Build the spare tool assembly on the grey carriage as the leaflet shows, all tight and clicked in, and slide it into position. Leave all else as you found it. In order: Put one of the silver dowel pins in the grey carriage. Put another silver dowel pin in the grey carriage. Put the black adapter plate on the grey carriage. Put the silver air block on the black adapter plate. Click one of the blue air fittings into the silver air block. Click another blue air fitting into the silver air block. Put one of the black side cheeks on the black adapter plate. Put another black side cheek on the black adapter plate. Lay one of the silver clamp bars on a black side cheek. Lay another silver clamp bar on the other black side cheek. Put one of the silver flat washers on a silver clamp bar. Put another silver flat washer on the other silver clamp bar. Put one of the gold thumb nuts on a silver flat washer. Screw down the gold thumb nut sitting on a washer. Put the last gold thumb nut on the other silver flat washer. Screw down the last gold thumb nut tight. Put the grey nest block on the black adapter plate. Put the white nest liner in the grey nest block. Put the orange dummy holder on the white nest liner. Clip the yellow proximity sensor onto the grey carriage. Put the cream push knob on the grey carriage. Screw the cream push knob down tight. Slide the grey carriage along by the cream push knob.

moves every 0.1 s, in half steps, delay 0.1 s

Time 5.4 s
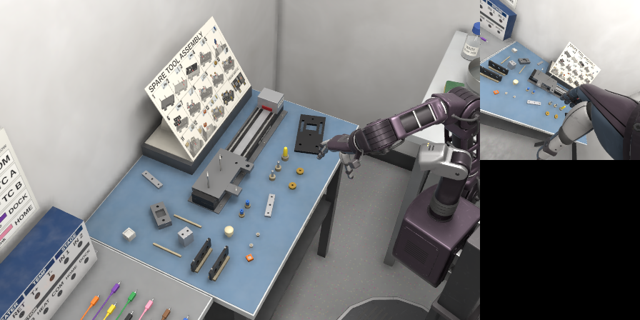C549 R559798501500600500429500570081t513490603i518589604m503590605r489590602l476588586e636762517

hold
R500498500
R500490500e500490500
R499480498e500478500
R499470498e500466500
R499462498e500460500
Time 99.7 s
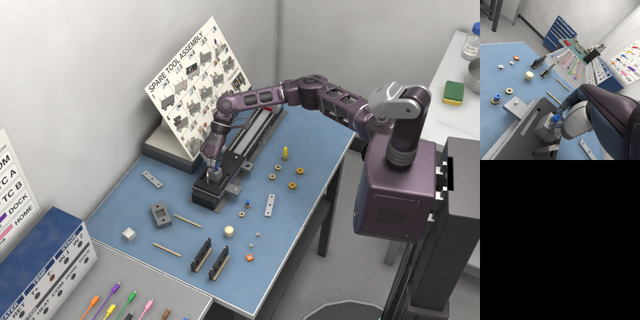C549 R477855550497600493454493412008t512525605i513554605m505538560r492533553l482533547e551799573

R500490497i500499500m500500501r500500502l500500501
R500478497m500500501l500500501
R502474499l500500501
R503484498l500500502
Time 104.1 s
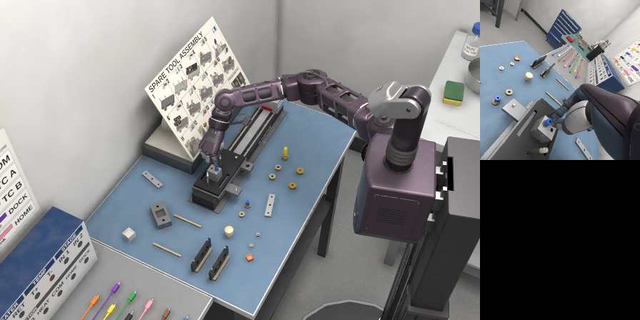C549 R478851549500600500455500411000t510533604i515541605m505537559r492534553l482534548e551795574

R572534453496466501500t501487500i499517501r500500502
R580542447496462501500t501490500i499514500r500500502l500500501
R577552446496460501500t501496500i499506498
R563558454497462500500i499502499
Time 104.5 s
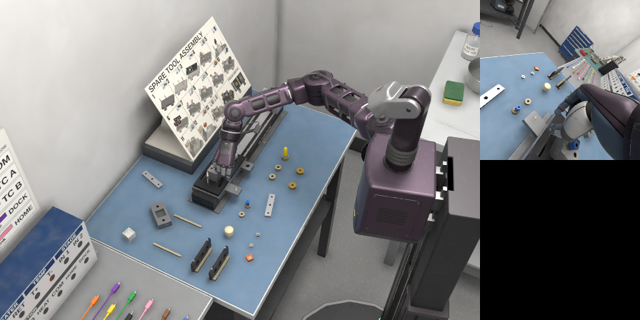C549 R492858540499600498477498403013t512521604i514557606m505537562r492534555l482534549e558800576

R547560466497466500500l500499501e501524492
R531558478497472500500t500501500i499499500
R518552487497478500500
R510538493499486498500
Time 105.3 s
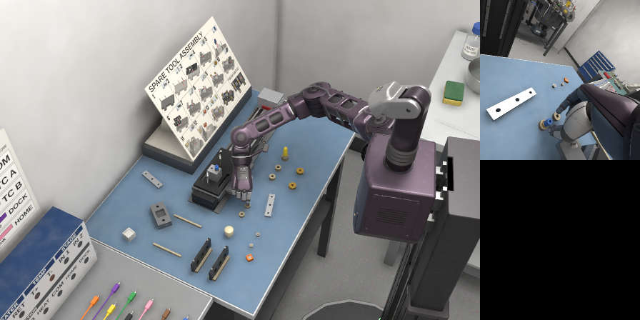C549 R501874534500600495504495400012t512522604i513557606m505537562r492534555l482533550e556807573

hold
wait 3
R502510496
R502522496
R503524498
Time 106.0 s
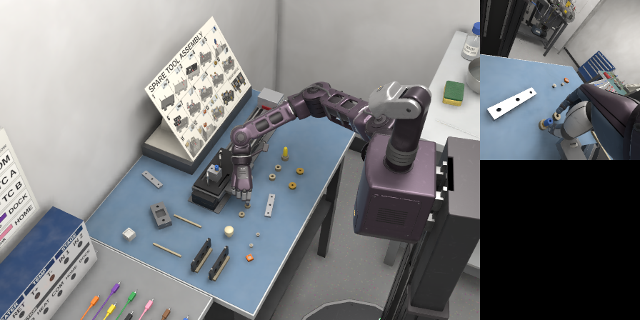C549 R501876533501600495504495400011t512523605i513557606m505537562r492534555l482533550e556808572

R502516499
R502510499
R500506497
R500504497
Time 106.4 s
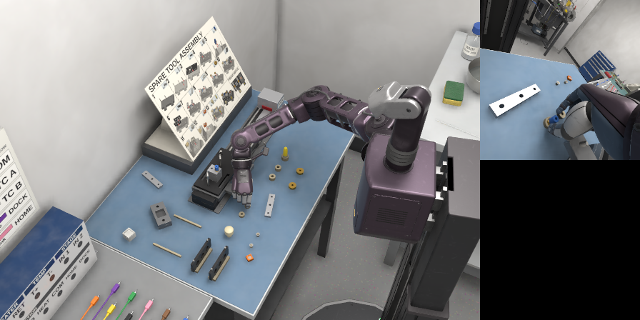C549 R501879533500600495504495400011t512523605i513557606m505537562r492534555l482533550e556809571

hold
hold
hold
Rt500506500i500495500
hold
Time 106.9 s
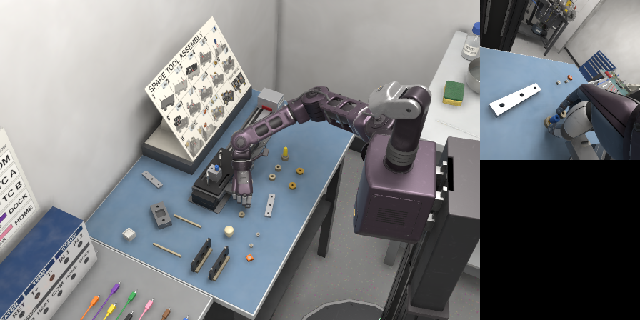C549 R501879533500600495504495400010t512524605i513556606m505537562r492534555l482533550e556810571

Rt500506500i500494500
Rt500506500i501494500
Rt500506500i501494500
Rt500503499i500496499
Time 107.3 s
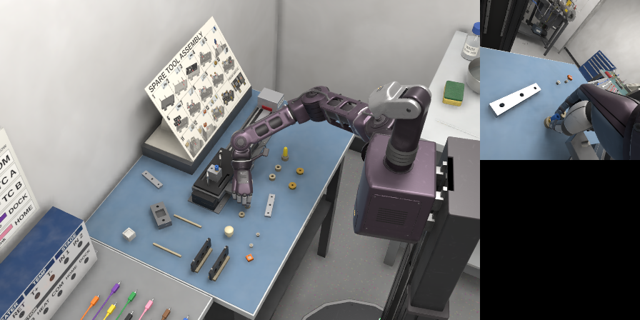C549 R501879533500600495504495400001t512529606i513550607m505537562r492534555l482533550e556809571

Rt501507497i501494497m500500499r500500499l501500499
Rt501508497i501493497m500500497r500500497l501500498
R500496497t501510497i501492498
R500492497t501509498m500500497l500500498
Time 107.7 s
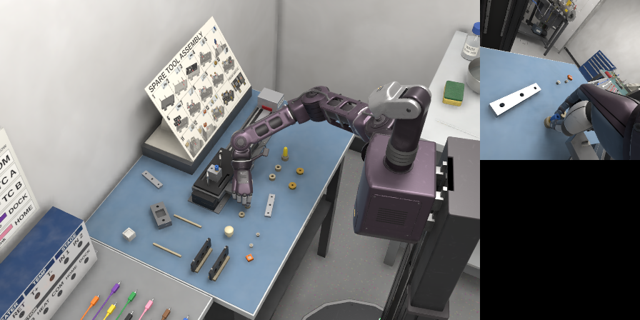C549 R501879533500600495504495400001t512530605i513549606m505537560r492534553l482533549e556809571

R500488497m500500497r500500498l500500498
R503484498
R502478499
R502476499m500500498r500501498l500501499
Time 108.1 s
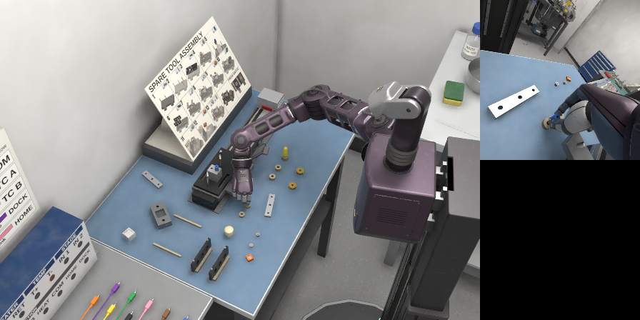C549 R501876533500600495504495400000t512530605i513549606m506537557r492534551l482533547e556808572

R500480497
hold
hold
hold
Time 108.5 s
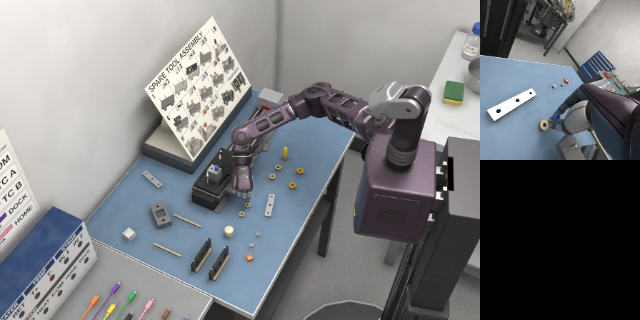C549 R501873533500600495504495400000t512530605i513549606m506537556r492535550l482534546e557807573

R499472498500506500500
R494442502500516500500e514466522
R482416513500524500500
R468404524500530500500
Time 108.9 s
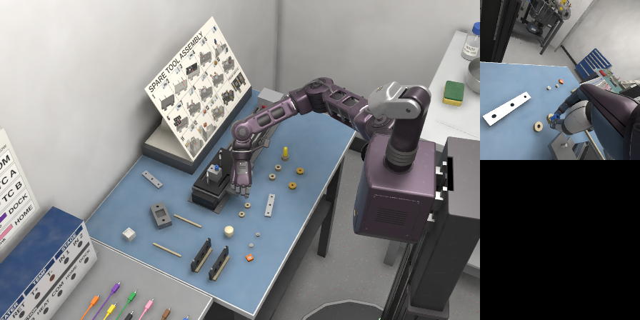C549 R499864535500600495494495400000t512530605i513549606m506537555r492535550l482534546e558802576

R444404536497532500500
R425418547497534500500
R417440556499532498500
R418462555500530500500
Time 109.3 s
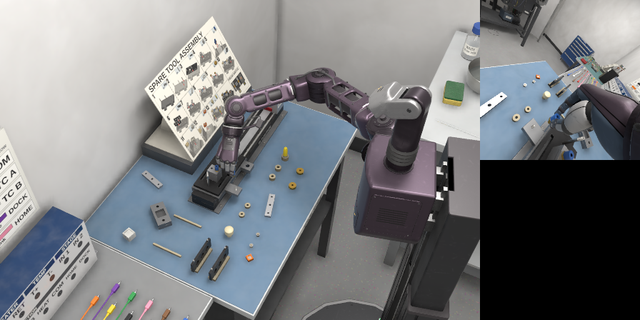C549 R486847544499600494472494404000t512530605i513549606m506537555r492535550l482534546e555796576

R428488547500526500500e456494473
R441512538501522502500e460500472
R463530524501518502500
R481536511501514502500
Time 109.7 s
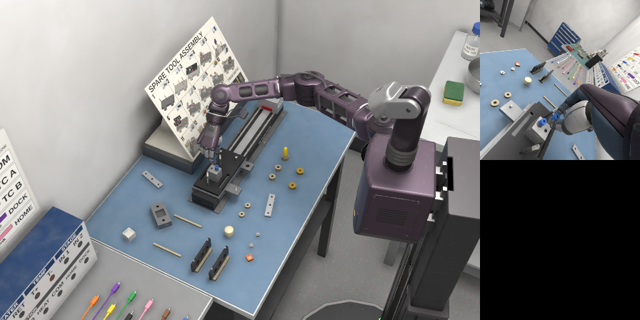C549 R474848552498600493457493410000t512530605i513549606m506537555r492535550l482534546e547796571

R495528504501508502500
hold
hold
R502498496
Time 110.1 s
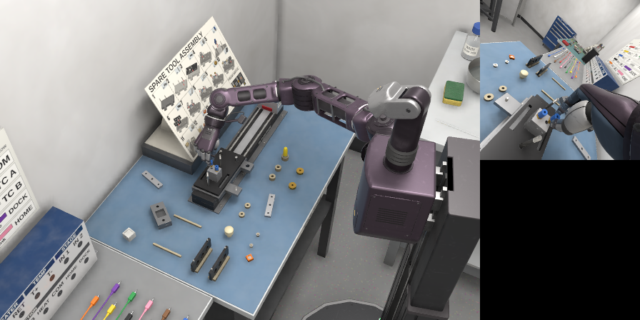C549 R473852553497600494454493412000t512530605i513549606m506537555r492535550l482534546e546797570

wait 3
R503500498
R503504498498500501500t502508497i501491497l500500499
R502506496
R502504496
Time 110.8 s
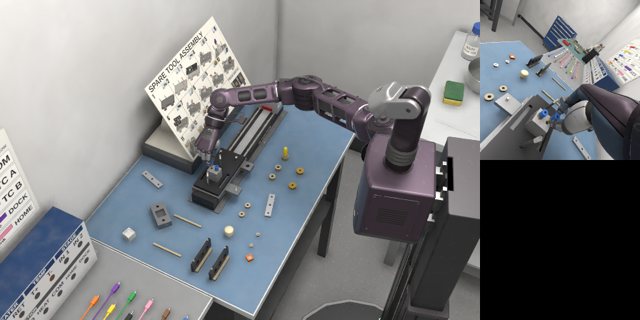C549 R473852553497600493454492412001t512530605i513549606m506537555r492535550l482534545e547798570

R502504496
R502504499
R502506499
R500506497
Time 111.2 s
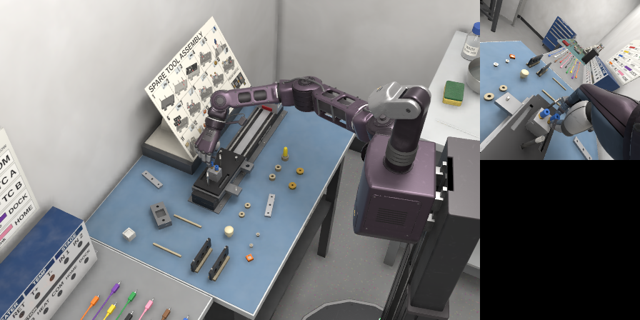C549 R473854553497600493454492412001t513530605i513549606m506537555r492535550l482534545e547799570

R502506496
R502504496
R502502499
R502500499
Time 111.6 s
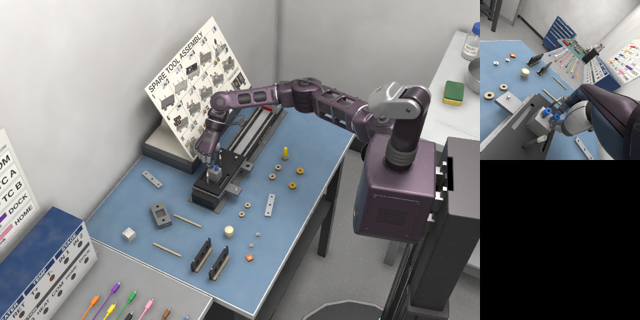C549 R473855553497600493454492412001t513530605i513549606m506537555r492535550l482534545e546799569

hold
hold
Rt501504499i501496499
Rt500499500i500499500
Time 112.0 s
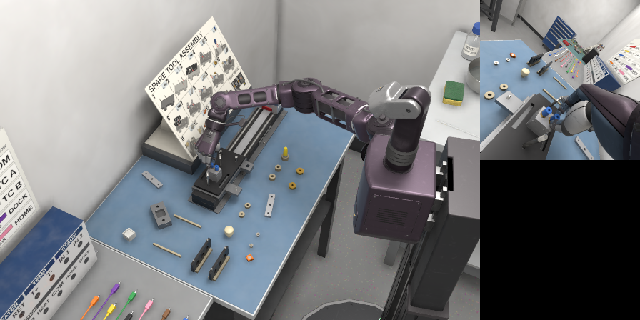C549 R473855553497600493454492412001t513529605i513549606m506537555r492535550l482534545e546799569

Rt500498500i500502500
Rt500496500i499504500
Rt500495499i499506499m500500502r500500501l500500501
Rt500497499i499504499m500501503r500500502l500499502
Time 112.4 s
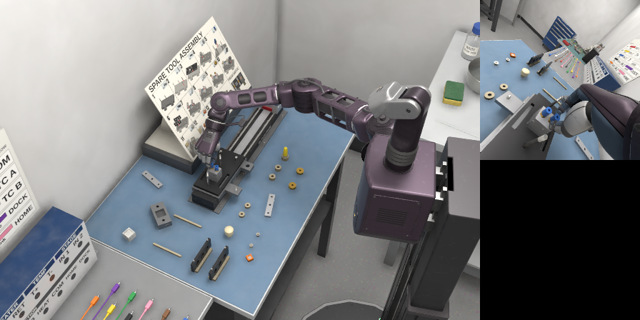C549 R473855553497600493454492412005t513526605i513551606m506537555r492535550l482534545e546799569

Rt500499500m500501503r500500503l501498502
Rm500501503l501499502
Ri500499500
Rt500501500r500500502l500500501
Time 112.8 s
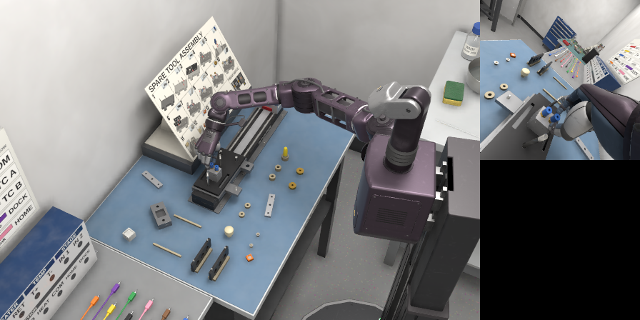C549 R473855553497600493454492412009t513524605i513554605m506538560r492535553l482532548e546799569

Rm499500501l500500501
Rl500500501
R500490497r500500501l500500501
R500476497m500499501r500499501l500500501
R503472498
R503484498
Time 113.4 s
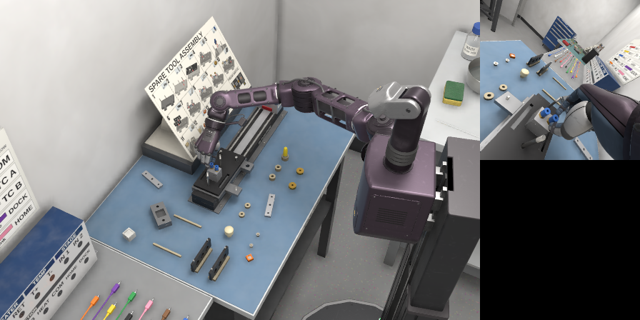C549 R473852553497600493454492412008t513525605i513554605m505537561r492534555l482532549e547798570

Rm500500501
Rm500500501
hold
hold
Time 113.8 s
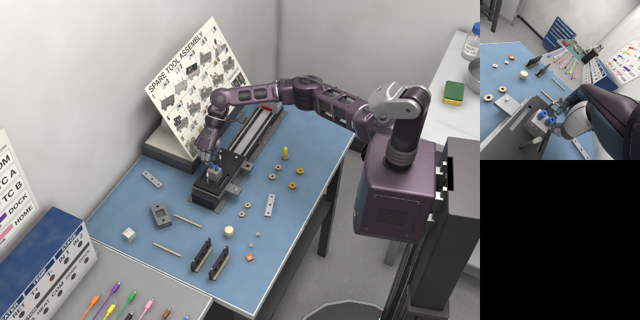C549 R473851553497600493454492412008t513525605i513554605m505537562r492534555l482532549e547798570

R501496494508502497500t500505500i500496500
R500496490515502494500
Rt500505500i501495500
R501500494506500498500t500505500i501495500
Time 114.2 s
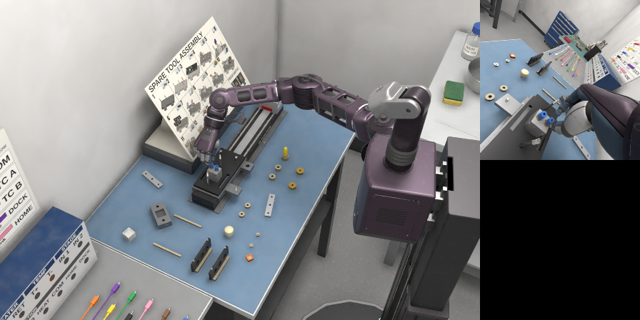C549 R473851552500600500453499412001t513530605i513549605m505537562r492534555l482532549e546796570

Rt500505500i501495500
R502502499t500505500i500495500
R502504499t500505500i500495500
R500506497t500505499i500496499l500501500
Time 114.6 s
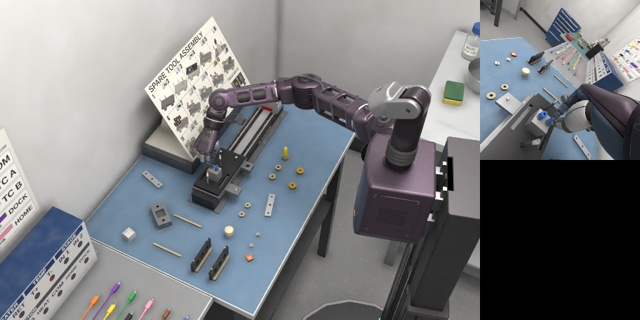C549 R473852552500600500453500412000t513534605i514545606m505537562r492534555l482532549e546796570

R500508497t501510496i502490496m500500498r500500498l500501499
R503512498t501512496i502489496m500500497l501500498
R503516498t501513495i502490496r500500497l501500498
R502520499t502514495i502489496m500500497l501500498
